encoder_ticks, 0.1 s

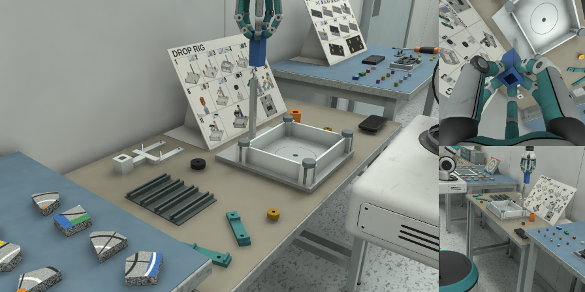R joints 22 21 85 -1 72 -112, 587 -217 318, 1 -3 -100, 0 100 -3, 29, tips 0 -24 147, 22 -7 146, 12 18 147, -12 18 147, -20 -7 146. Torso joints 625. Base. Camera 36 642 471, 56 -71 -42, -79 -62 0
2298,2290,3017,2034,2872,775,29,0,-24,147,22,-7,146,12,18,147,-12,18,147,-20,-7,146,625,0,0,2048

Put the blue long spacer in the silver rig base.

2288,2286,3029,2036,2864,785,14,0,-6,138,0,-1,134,7,-2,137,-7,-1,137,1,-2,134,626,0,0,2048
